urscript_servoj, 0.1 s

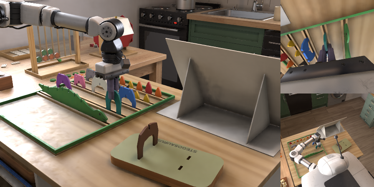R joints -34 90 97 108 92 83 22, 693 -157 78, -1 0 -100, -100 10 1, 6. Torso joints 649. Base. Camera -56 -838 487, 74 56 -37, 60 -80 0
servoj([-0.6008, 1.5787, 1.6993, 1.8772, 1.5975, 1.4486, 0.3921])
rq_move(242)
set_torso([0.649])
set_base([0.000, 0.000, 0.0000])

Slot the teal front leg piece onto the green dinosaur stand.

servoj([-0.6005, 1.5821, 1.6954, 1.8786, 1.5922, 1.4522, 0.3915])
rq_move(254)
